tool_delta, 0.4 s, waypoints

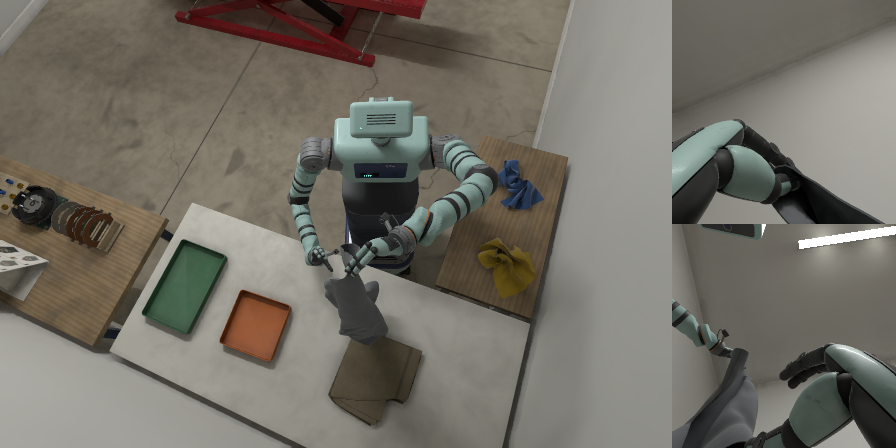R -161 1266 346, 49 -52 -69, -31 -85 43, 64, tips 13 1 105, 17 77 106, 3 78 105. L -46 777 194, -76 26 -59, 21 97 15, 0, tips 13 -37 104, 18 -42 105, 3 -36 104. Base. Camera 1580, -9 93 36, 99 10 0

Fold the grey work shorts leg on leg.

R500500500500500500501t500500500i500500500m500500500 L500500500t504469480i498522487m502509494 B500500500
